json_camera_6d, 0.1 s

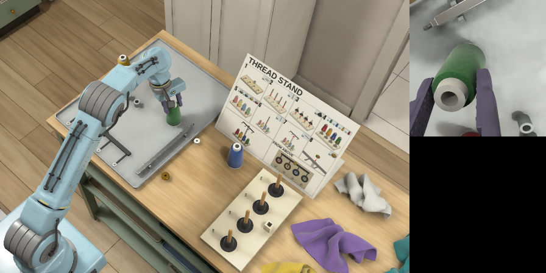R -125 -93 1686, 16 73 67, -83 46 -31, 42. Base. Camera 1464, 2 -54 -84
{"arm": {"position": [-0.125, -0.093, 1.686], "rotation": [0.539, 0.504, -0.675, -0.828, 0.465, -0.314], "gripper": 0.042}, "base": [0.000, 0.000, 0.000]}

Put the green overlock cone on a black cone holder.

{"arm": {"position": [-0.125, -0.093, 1.685], "rotation": [0.539, 0.504, -0.674, -0.828, 0.465, -0.315], "gripper": 0.033}, "base": [0.000, 0.000, 0.000]}
